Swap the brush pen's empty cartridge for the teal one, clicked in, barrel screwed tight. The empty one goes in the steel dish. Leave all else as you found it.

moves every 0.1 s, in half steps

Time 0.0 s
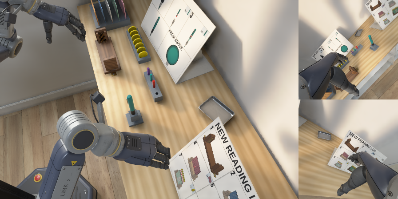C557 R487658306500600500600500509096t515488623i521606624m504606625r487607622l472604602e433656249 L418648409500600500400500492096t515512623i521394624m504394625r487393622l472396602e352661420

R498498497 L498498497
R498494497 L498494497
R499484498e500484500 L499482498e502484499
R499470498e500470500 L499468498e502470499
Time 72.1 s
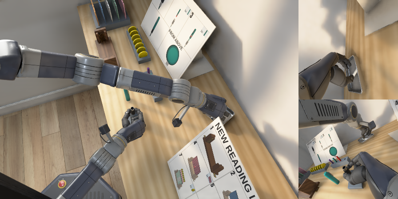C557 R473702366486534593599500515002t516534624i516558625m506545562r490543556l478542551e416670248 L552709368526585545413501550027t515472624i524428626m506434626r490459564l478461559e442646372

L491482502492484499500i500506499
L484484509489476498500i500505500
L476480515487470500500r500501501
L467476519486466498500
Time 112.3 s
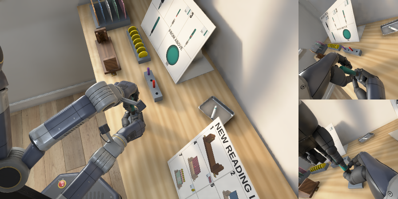C557 R472703366486534593599500515001t517535624i516558625m506545562r490543556l478542551e416670248 L472688365500600500467500405018t515471624i524439625m506438625r490460566l478461559e401654296

Lt502485496i498507498m500505497r500500499l501500499
Lt504467487i497515494m499513493r500500497l501500497
Lt506457477i497521491m499518490
L499498498502504499500t505461479m499516492r500500497
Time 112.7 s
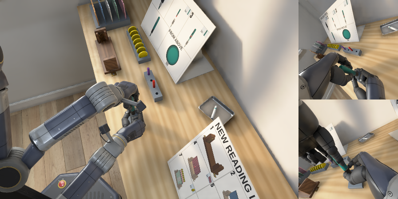C557 R472703366486534593599500515001t517536624i516558625m506545562r490543556l478542551e416670248 L473689365500600500467500406009t515466623i526443624m507440624r490460563l479461557e400654296

L499498498502514499500t504463480r500500497l500500498
L498500497500532500500t505466484i494514494m498515493l500500498
L498502497498560501500t506475489i495507497m500513494r500500497l500499498
L498500497498584501500t506481493i496503499m501511496r500499497l501499498
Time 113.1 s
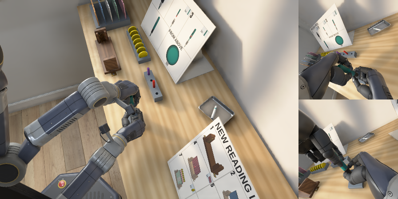C557 R472703366486534593599500515001t516536624i516558625m506545562r490543556l478542551e417670248 L473689365500600500437500422006t513463623i525446624m505439625r490460560l479460554e395658301

L499500498500594500500t506488496i497502499m501508497l500499498
L499500498499596498500t505492498i497503499m501506498r500499498l500499498
L499498498499596498500t502494498i498502499m501505498r500499498l500499498e490542602
L498498501500596500500t499493498m500505498
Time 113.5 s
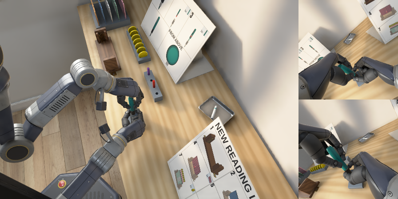C557 R472703366486534593599500515001t517536624i516558625m506545562r490543556l478542551e417670248 L473689365500600500401500483010t519466624i523443625m506440624r490459557l479459552e389668320

L497500500500596500500t497490497i499505498m500505497r500499499
L497500500500596500500t498486495i499507497m500507496r499499499
L497500500500596500500t498482494i498509497m500509496r499498499
L497500500497596500500t498480492i498509496m500510495e504478666
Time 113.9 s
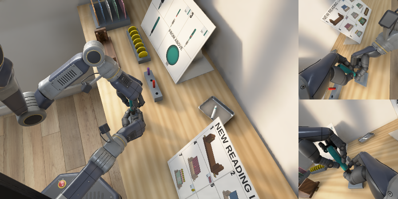C557 R472703366486534593599500515000t517536624i516558625m506545562r490543556l478542551e416670248 L473689365500600501415499553008t518465623i523443624m506440624r490457556l478458551e389672352

L497498500497596500500t498479491i498510496m500511494
L496500498500596500500t498480492
L498500497500596500500m499512494
L498498497498596501500t498481493i498508497
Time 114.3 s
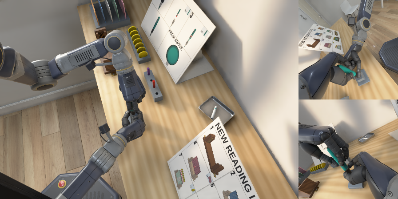C557 R472703366486534593599500515000t517536624i516558625m506545562r490543556l478542551e416670248 L472689365500600501472499596008t517464623i523444624m506440624r490457556l478458551e396663380

L500500497497596500500t498482493e571442577
L502498496497586500500t499488496i499505499m500508497e565434571
Rt502528487i506469483 L501498494500558500500t500497499i500501499m501502499e546442556
L498498494500530500500t500501500i500499500m501499500e523462535
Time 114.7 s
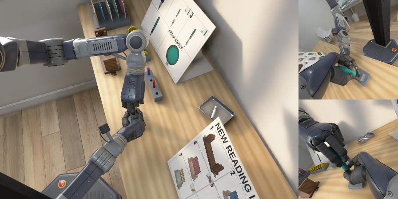C557 R472703366486534593599500515000t517536624i516558625m506545562r490543556l478542551e416670248 L473689365500600501524500597010t518466624i524444624m506440625r490457556l478458551e408650395

L498498494499506498500t500502500i500498500m500497500
L499500496500482500500t499502500i500496500m500496500
L499500496500446500500t499505500i500493500m500494500r500501501l500500501
L498500497500418500500t498507500i500490501r500502504l500501502
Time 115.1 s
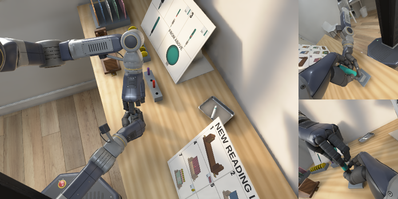C557 R472703366486534593599500515000t516536624i516558625m506545562r490543556l478542551e416670248 L473689365500600500499500600020t517470624i524438624m506434624r490458557l478458552e405651395

L496498498500406500500t497507500i500492501m500496501r500501503l501502505e420548452
L498498497500406500500t498504501r500501506l500501503e428552429
L498498497500406500500t499501500r500501505l501502503
L498498497500408500500r500500504l501502503
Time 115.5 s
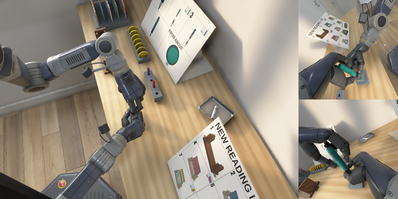C557 R472703366486534593599500515000t516536624i516558625m506545562r490543556l478542551e416670248 L473689365500600499433500574029t515475624i524431625m506431625r490460563l479461556e389663379

L499498496500412500500r500500502l501501503
L498498494503418500500r500500502
L499496496503432500500
L500496497502444499500l500500501e542508345
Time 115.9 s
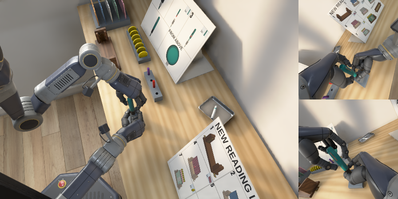C557 R472703366486534593599500515000t516536624i516558625m506545562r490543556l478542551e417670248 L473688366501600499403501525029t515475624i524431625m506431625r490460565l479461559e387672347

L499500496501450502500r500500501
L494504492501448504500e511484404
L495500496501432502500e494478415
L495500496501416502500
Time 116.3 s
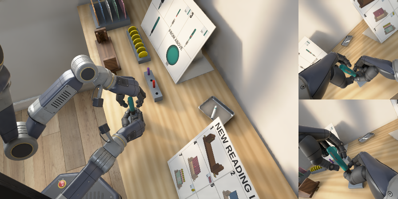C557 R472703366486534593599500515000t516536624i516558625m506545562r490543556l478542551e416670248 L473689366500600499403500476029t515475624i524431625m506431625r490460566l479462559e391669322

L496500495501408502500
L498500494503406500500e521448400
L498502494501406502500
L501500494501412502500t500496500i500504500m501505500
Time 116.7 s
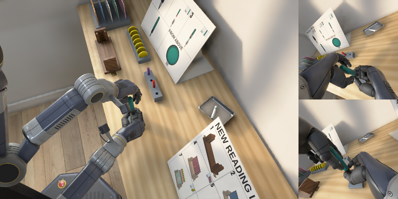C557 R472703366486534593599500515000t516536624i516558625m506545562r490543556l478542551e416670248 L472689365500600498442499418029t515475624i524431625m506431625r490460566l479462559e395658300

L502496496503434500500t500491500i500510500
L502496496503458500500i500504500m500505499
L499500496501480502500t500497500i500505500m500506500
L499500496501494502500t500496499i499502499m500503499l500499500
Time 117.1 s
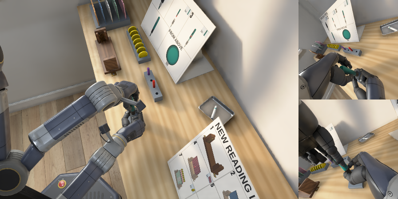C557 R472703366486534593599500515000t516536624i516558625m506545562r490543556l478542551e416670248 L473689365500600500467500406016t515469624i524438625m506439625r490460566l479462559e402652293

Lt502480493i498510497m499509496r500500498l500499498
Lt504465483i497517493m499515491r500500497l501500497
L498498497502504499500t505464481i497518492m499515492l501499497
L498498497502514499500t506464481i497520491m499516492r500500497l501499497
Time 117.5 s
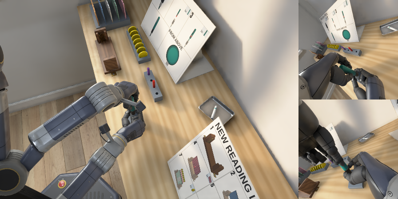C557 R472703366486534593599500515000t516536624i516558625m506545562r490543556l478542551e416670248 L473689365500600500465500406010t515465623i522440625m506442623r490460563l479460556e401652294

L498498497500528500500t505465482i497520492r500500497
L498500497498558501500t505467484i498519492m500515493l500500498
L497500500498584501500t504471486i499517493m501512494r500500497l500500498
L499498498499594498500t501474489i499515495m501510496l500500498
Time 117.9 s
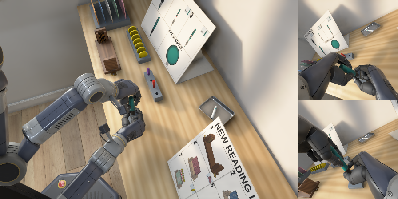C557 R472703366486534593599500515000t516536624i516558625m506545562r490543556l478542551e416670248 L472689365499600500425500433009t517465623i524441625m506443623r490460560l479460553e395659301

L500498497499596498500t499478491i498512496m500508496r500499497l500499498
L501498494500596500500t499482493i497510497m500507497l500499498
L501498494500596500500t499486495i498509497m500505498r500499498e493542622
L498500494499596498500t499488496i498508497m500504498r500499498l500499499
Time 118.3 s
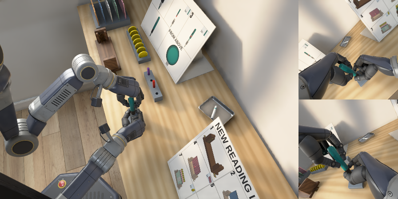C557 R472703366486534593599500515000t516536624i516558625m506545562r490543556l478542551e416670248 L473689366500600501400500499010t516465623i524440625m506442624r490459557l478459551e390670325

L498500494497596500500t499489497
L498498494498596501500t499490497r500499499e489500680
L496500495498596501500t500487496r499499499
L499500496497596500500t500484494i498509496m500506497e519464650
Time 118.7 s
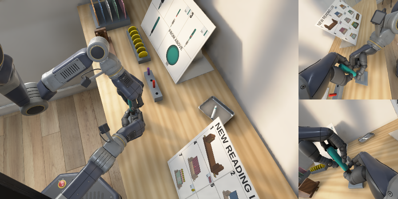C557 R472703366486535593599500515000t516536624i516558625m506545562r490543556l478542551e416670248 L473689365499600501425499566010t515466624i524440625m506442624r490457556l478458551e389670361

L499498496497596500500t501482493i498510496
L498498497499594498500t501481493i498511496m499507497
L498498497499594498500t501478492i498513496m499509496
L499498496500594500500t501477491i498514495m499510495e569444573
